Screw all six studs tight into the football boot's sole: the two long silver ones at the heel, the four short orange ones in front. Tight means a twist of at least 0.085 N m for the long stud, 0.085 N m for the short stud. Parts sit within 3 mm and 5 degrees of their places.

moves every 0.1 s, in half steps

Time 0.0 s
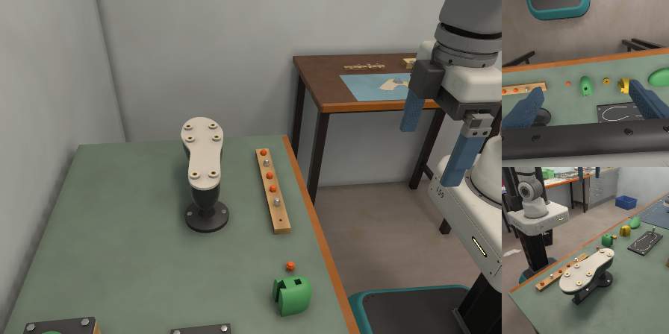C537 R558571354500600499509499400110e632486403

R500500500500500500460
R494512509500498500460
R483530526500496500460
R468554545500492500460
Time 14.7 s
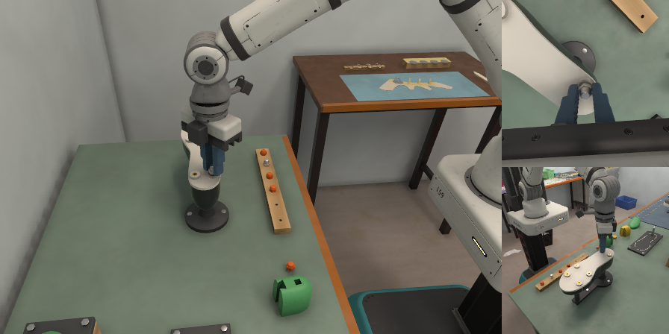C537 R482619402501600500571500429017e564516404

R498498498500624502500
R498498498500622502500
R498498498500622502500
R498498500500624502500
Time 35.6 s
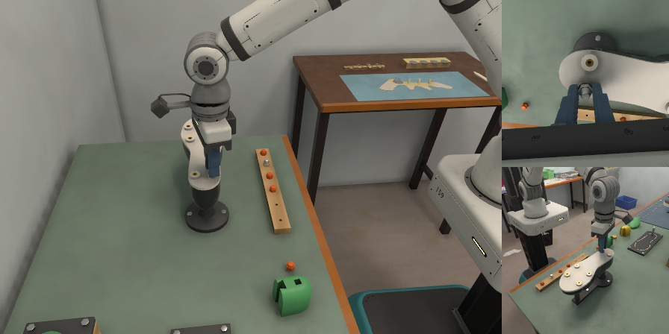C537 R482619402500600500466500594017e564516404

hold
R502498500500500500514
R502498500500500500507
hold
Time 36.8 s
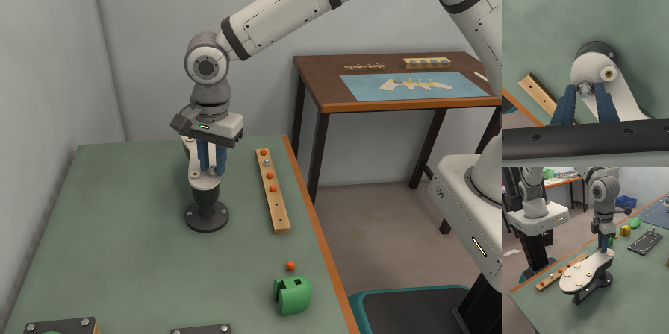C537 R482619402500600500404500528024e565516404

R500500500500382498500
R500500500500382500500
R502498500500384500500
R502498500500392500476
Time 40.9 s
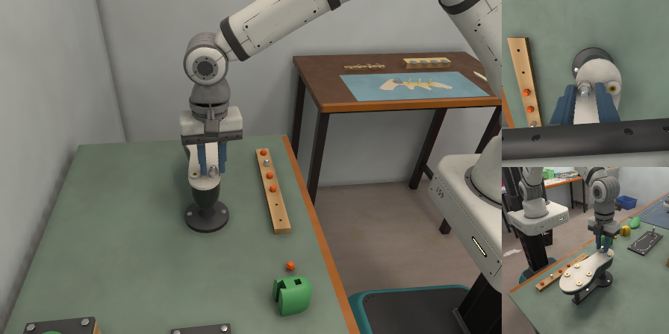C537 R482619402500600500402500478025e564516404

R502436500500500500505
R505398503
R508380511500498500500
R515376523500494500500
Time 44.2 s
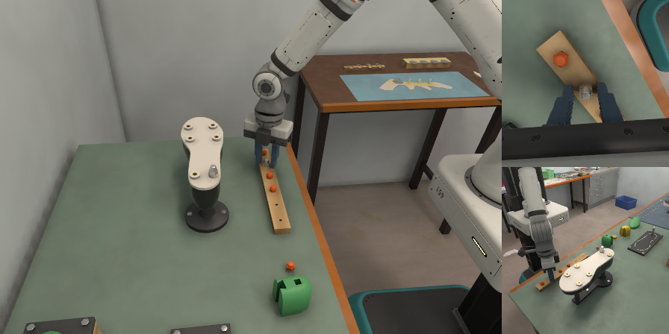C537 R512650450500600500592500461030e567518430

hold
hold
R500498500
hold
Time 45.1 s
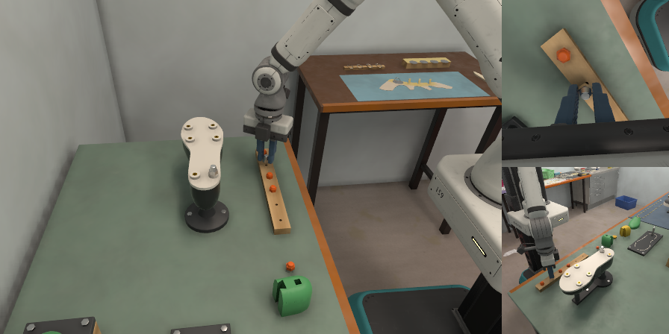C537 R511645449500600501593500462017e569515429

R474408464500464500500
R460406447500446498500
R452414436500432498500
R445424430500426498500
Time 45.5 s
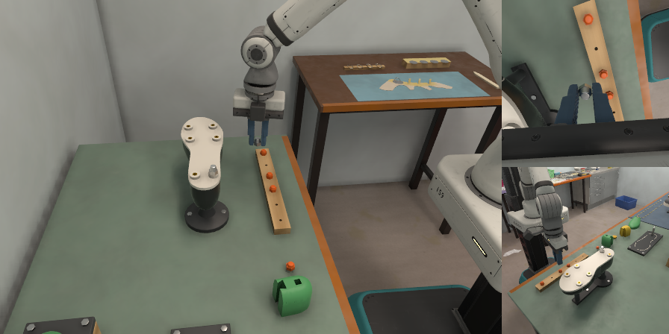C537 R504626440500600501600500497017e574509421

R440434425498424500500
R436442417498424500500
R433452414498426500500
R431460412500426500500
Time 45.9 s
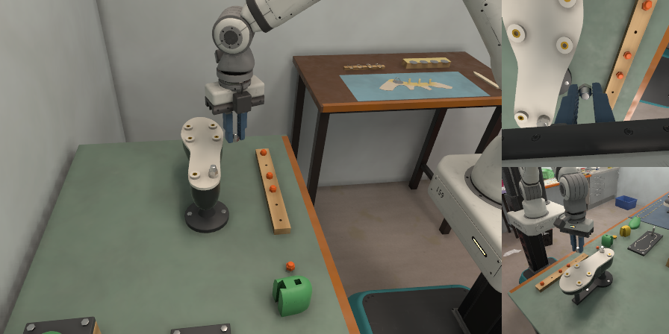C537 R490614423500600500587500550017e572510413

R431470412500426500500
R434486416500426500500
R441500422498428500500
R456510444498444500500
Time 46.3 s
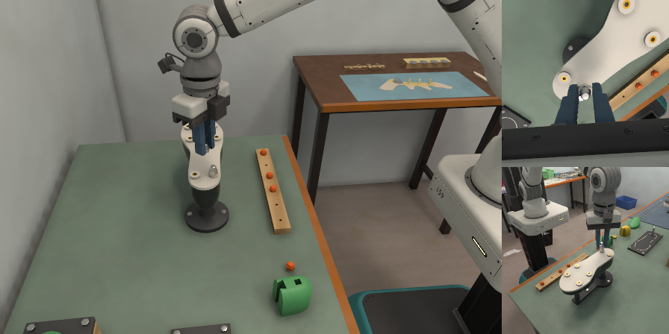C537 R477610405500600500549499587017e563517406

R472512465498464500500
R489508484500484500500
R497504495
R500500500500500502500
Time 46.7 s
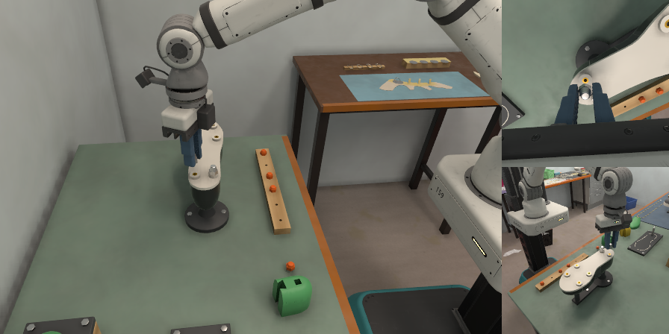C537 R473612401500600500534500594017e560521403

hold
hold
R502512500
R502524500
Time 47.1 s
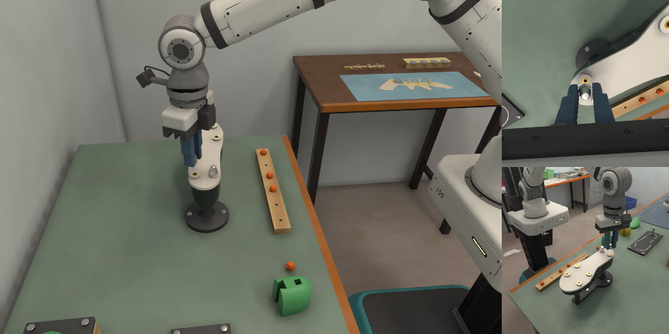C537 R473613401500600500534500594017e560521404

R500528500
R500522500
R500516500
R500510500
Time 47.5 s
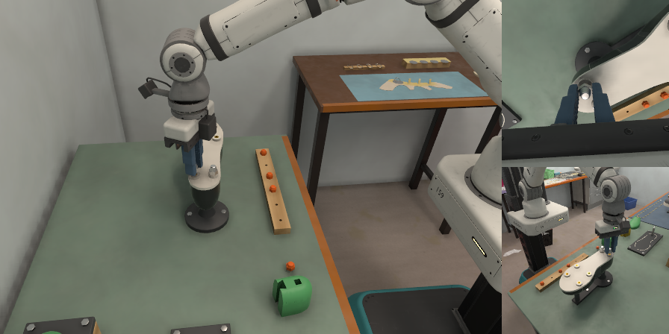C537 R473618401500600500535500594017e559522403

R500506500
R500504500
hold
R500500500
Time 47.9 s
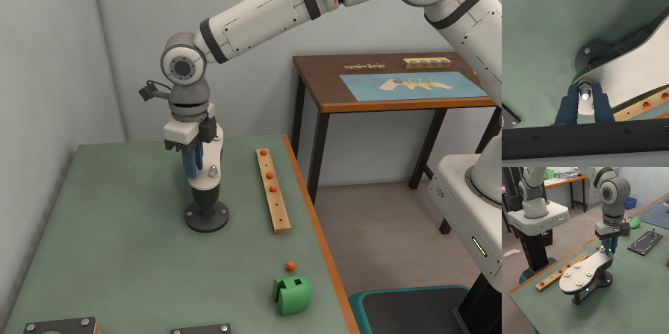C537 R473619401500600500535500594017e559523403

hold
hold
R500500500500546500500
R500500500500594500500
R500500500500618500500
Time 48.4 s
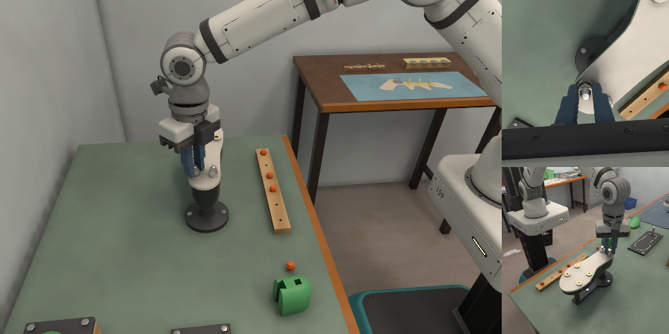C537 R473619401500600500570500571017e559523403

R500500500500620500500
R500500500500620502500
R500500500500620502500
R500500500500620502500
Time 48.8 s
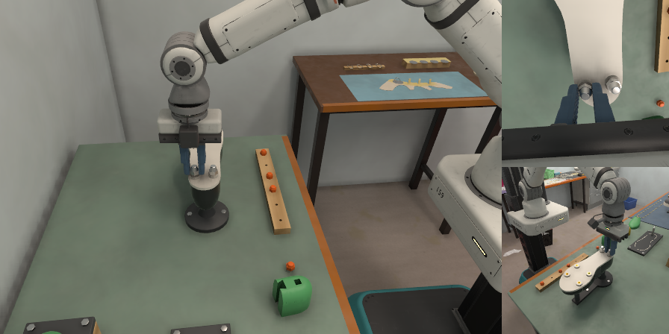C537 R473619401500600500600500493017e559523403

R500500500500620500500
R500500500500620502500
R498500500500620502500
R498500500500620502500
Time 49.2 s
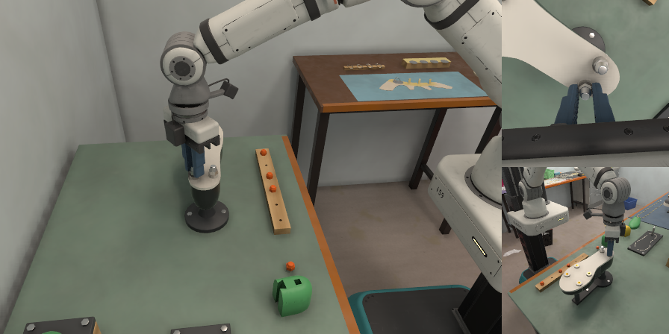C537 R473619401500600500560500420017e559523403

R498500500498620502500
R498500500500620502500
R498500500500620502500
R498500500500620500500
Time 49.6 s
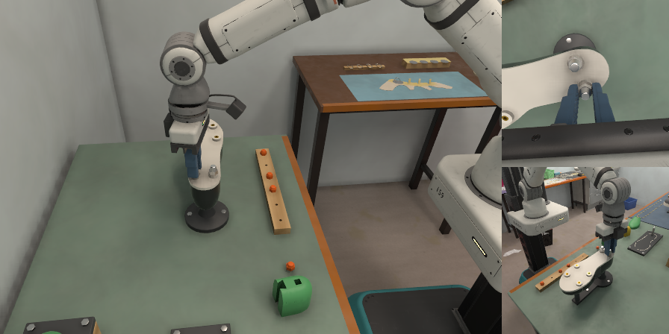C537 R473619401500600500478500402017e559523403

R498500500500620502500
R498500500500620502500
R498500500500620502500
R498500500500622502500
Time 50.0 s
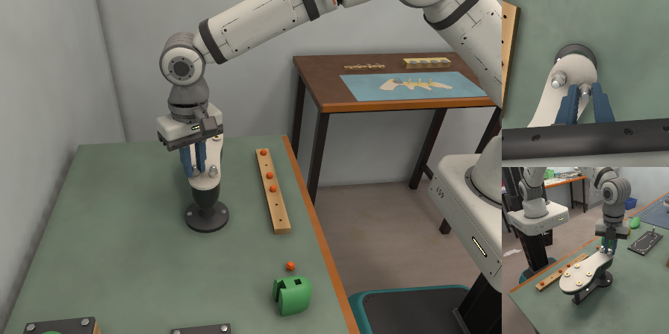C537 R473619401501600500412501453017e558523403

R498500500500622502500
R498500500500620502500
R498500502500620502500
R500500502500620502500
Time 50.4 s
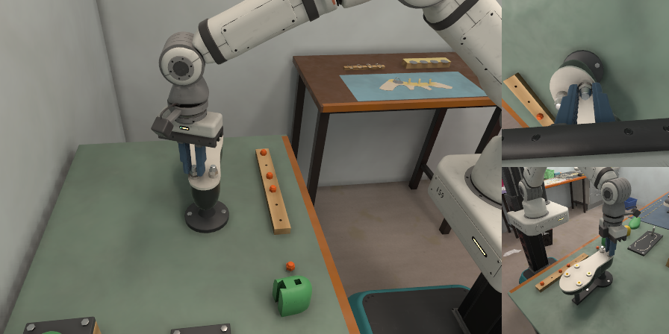C537 R473619401501600500407501537017e558523403

R500500502500620502500
R500500502500620502500
R500500502500612502500
R500500500500572502500
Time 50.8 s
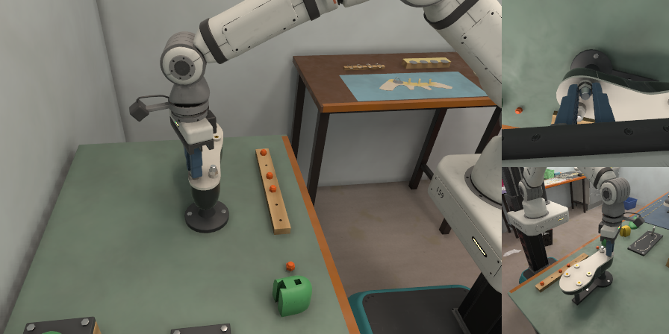C537 R473619401500600499462501593017e559523404

R500500500502528500500
hold
R500500500500500500500
hold
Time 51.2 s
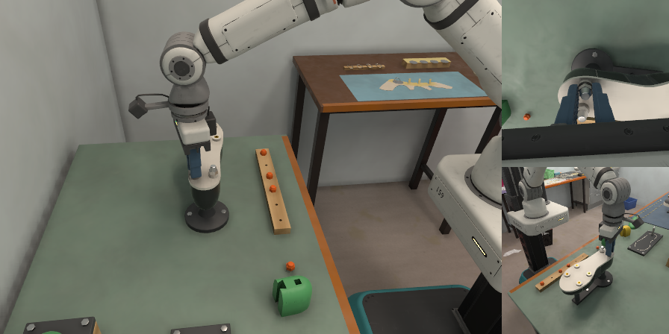C537 R473619401500600500467500594017e558523404

hold
R500500500500500500514
R500500500500500500507
hold
hold
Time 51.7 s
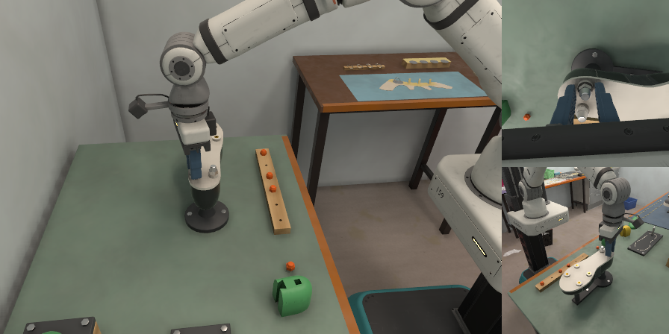C537 R473619401500600500467500594024e558523404

R500498500500492500500
R500498500500452500500
R500500500500408500500
R500500500500384500500
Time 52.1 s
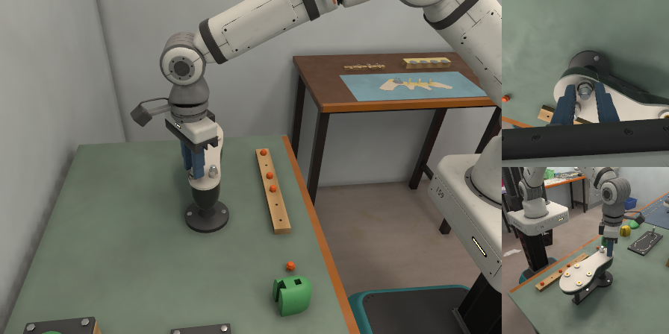C537 R473619401500600500430500572024e558523404

R500498500500378500500
R500498500500378500500
R502498500500378500500
R502500500500378498500
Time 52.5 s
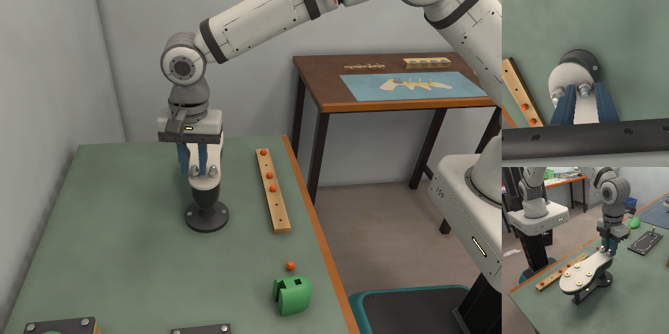C537 R473619401500600500400500493024e559522403

R500500500500378498500
R500500500500380500500
R500498502500380500500
R502498502500378500500
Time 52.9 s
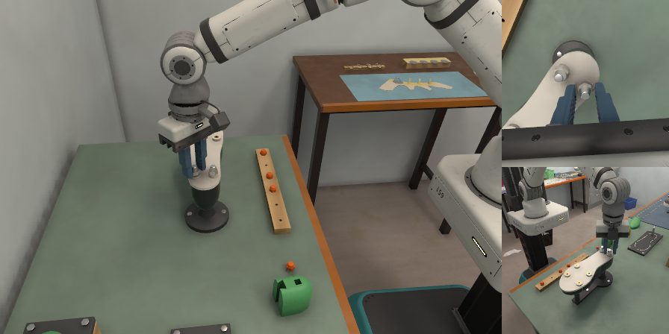C537 R473619401500600500441500419024e559522404

R500500500500378498500
R500500500500378500500
R500500500500378500500
R500498500500378500500
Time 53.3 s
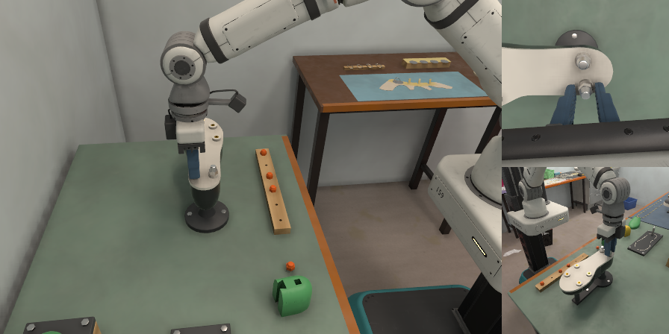C537 R473619401500600500525500403024e559522404

R500498500502378500500
R500500500502378500500
R502498500500380500500
R500500500500380498500
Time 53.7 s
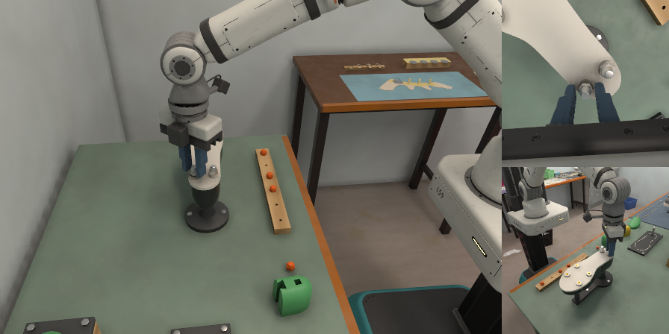C537 R473619401500600500590500456024e559522403

R500498500500378500500
R500500500500378500500
R500498500500378500500
R500500500500378500500
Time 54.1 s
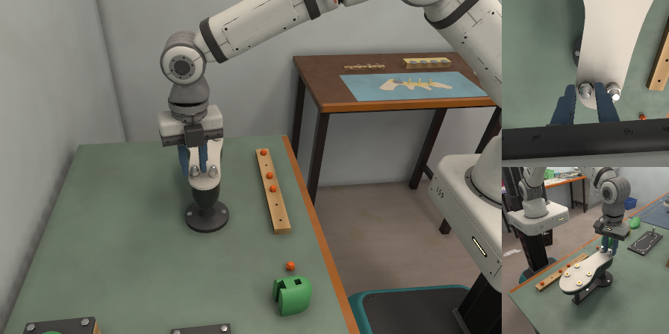C537 R473619401500600500591500541024e559523404

R500500500500386500476
R502498500500428500500
R500498500500472500500
R500500500
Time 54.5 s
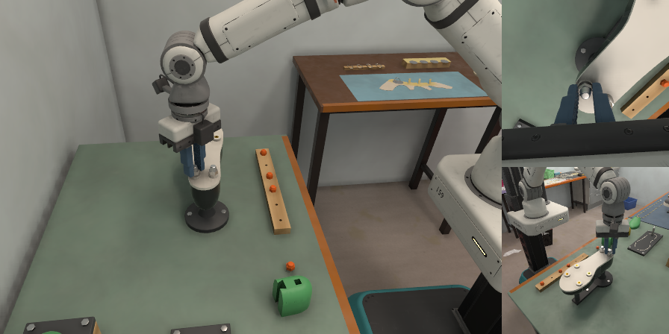C537 R473619401500600500565500576017e559522404

R500500500500508500500
R500500500500548500500
R500500500500592500500
R500500500500618500500
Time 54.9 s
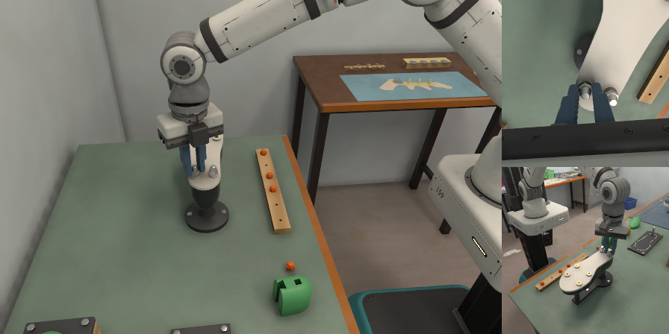C537 R473619401500600500591500541017e559522404

R500500500500622500500
R500500500500622502500
R500500500500622502500
R500500500500622500500
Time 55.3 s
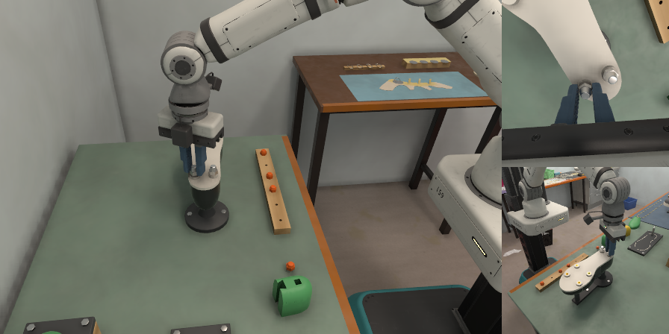C537 R473619401500600500590500456017e559522404

R500500500500620500500
R500500500500620500500
R498500500500622502500
R498498500500622502500
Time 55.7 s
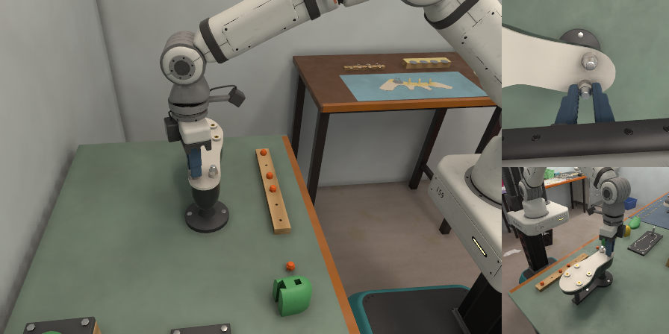C537 R473619401500600500524500403017e559523403

R498498500500622502500
R498498500500622502500
R498498500500622502500
R498498500500622502500
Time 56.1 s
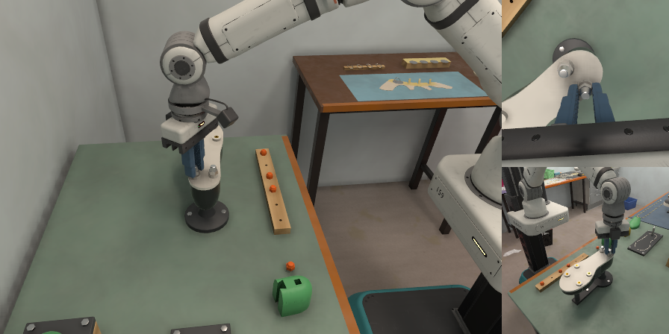C537 R473619401500600500441500419017e559523403

R498498500500622502500
R498498500500622502500
R498498500500622502500
R498498500500622502500
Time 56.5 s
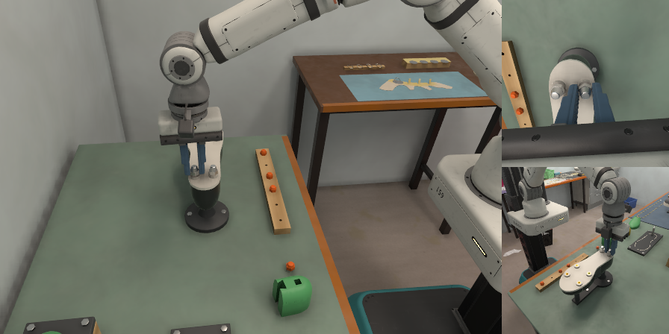C537 R473619401500600500400500493017e559523403

R498498500500620502500
R498498500500620502500
R500498500500622502500
R500498500500622502500
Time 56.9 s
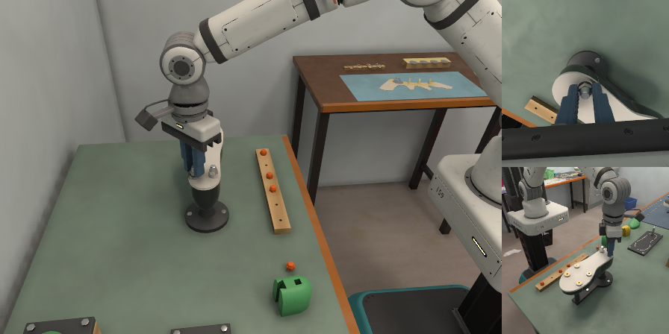C537 R473619401500600500430500572017e559523403

R500498500500614502500
R500498500500574502500
hold
R500498500500504500500
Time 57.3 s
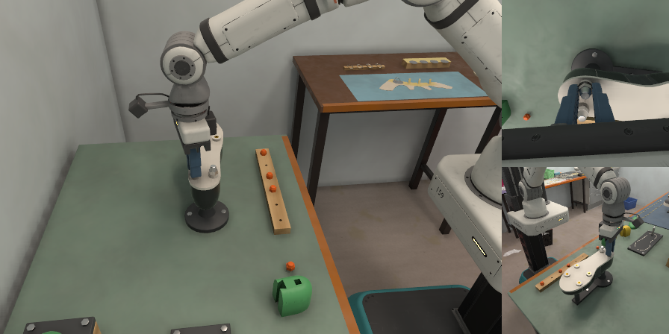C537 R473619401500600500467500594017e559522404

hold
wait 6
R500496500500500500515
R500496500500500500507
hold
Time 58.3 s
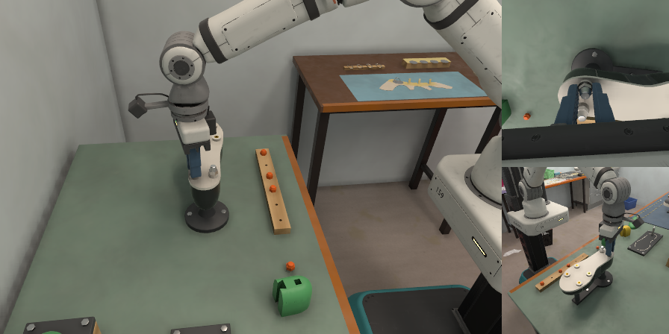C537 R473618401500600500467500594022e559523404

hold
R500500500
hold
R500500500500474500500
R500500500500428500500
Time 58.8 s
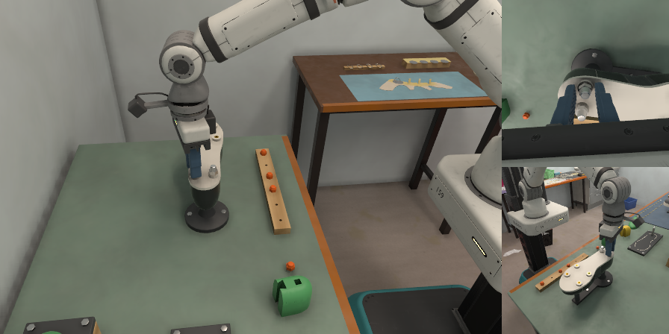C537 R473618401500600500461500592024e559523404

R500500500500394500500
R502500500500380500500
R502500500500378500500
R500500500500378498500
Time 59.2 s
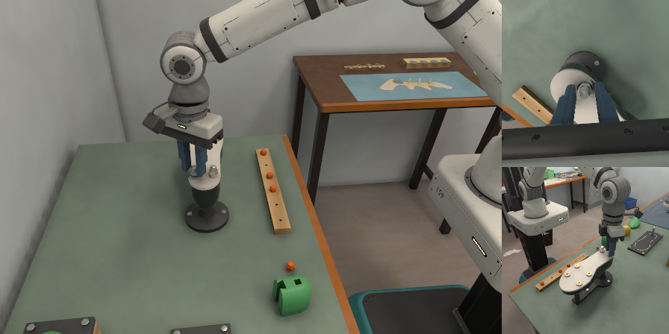C537 R473618401500600500407500535024e559522403

R500500500500378498500
R500500502500378500500
R500498502500378500500
R500498500500380500500
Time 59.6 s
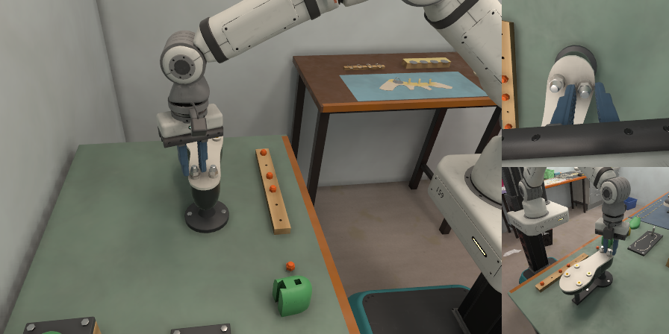C537 R473618401500600500413500451024e559522404

R500500500500380498500
R502500500500378498500
R502500500500378500500
R500500500500378500500
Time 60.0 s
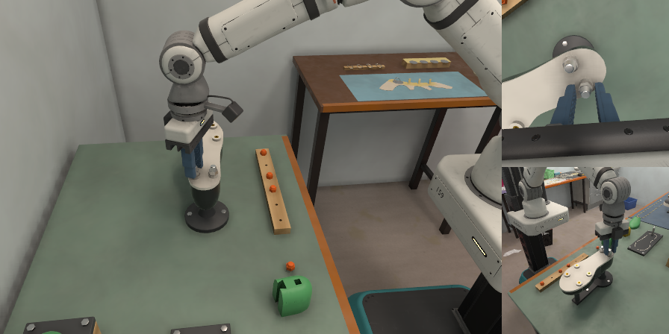C537 R473619401500600500481500402024e559523404

R500500500500378500500
R500500500500378500500
R500500500500378500500
R500498500502378500500
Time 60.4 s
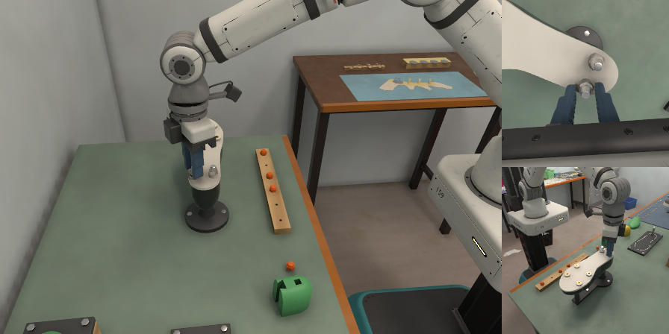C537 R473619401500600500563500423024e559523404

R500500500502380500500
R500500500500380500500
R502500500500378498500
R500498500500378498500
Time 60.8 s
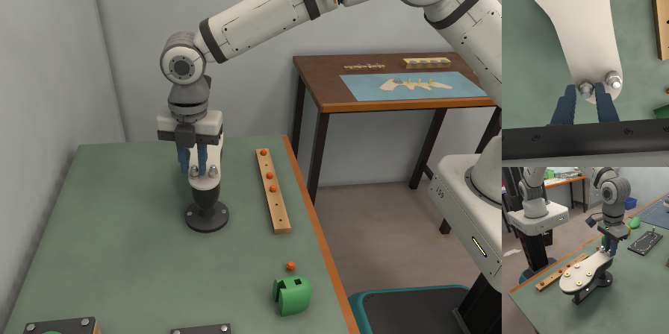C537 R473619401500600500600500498024e559523404

R500498500500378500500
R500500500500378500500
R502500502500404500476
R500500500500452500500
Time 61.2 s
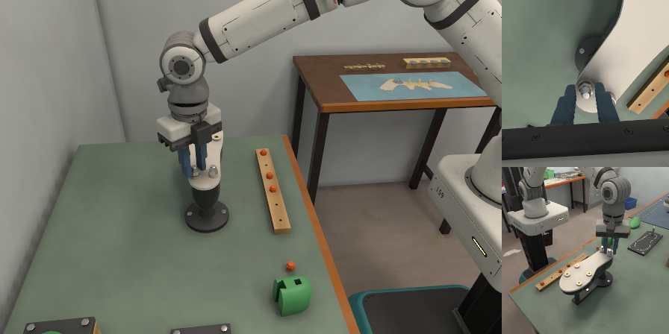C537 R473619401500600500570500572024e559523403

hold
hold
R500500498500500500500
hold
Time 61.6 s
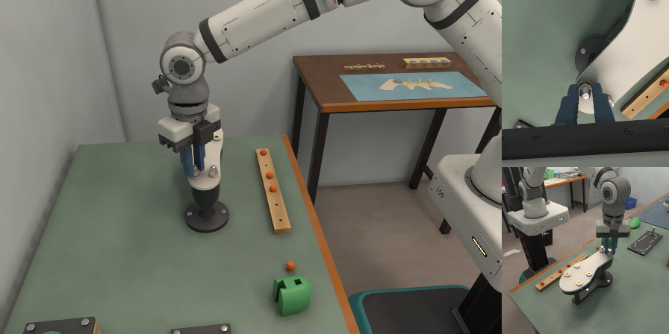C537 R473619401500600500565500576017e559523404

R500500498500526500500
R500500498500572500500
R500500498500608502500
R500498498500622502500
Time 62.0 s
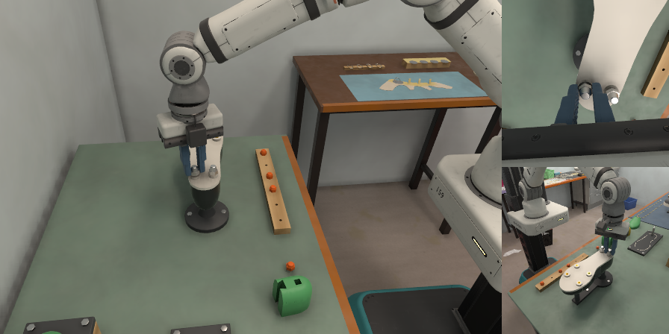C537 R473619401500600501595500531017e559523403

R500498498500624502500
R500498498498622502500
R498498498498622502500
R498498498498624502500
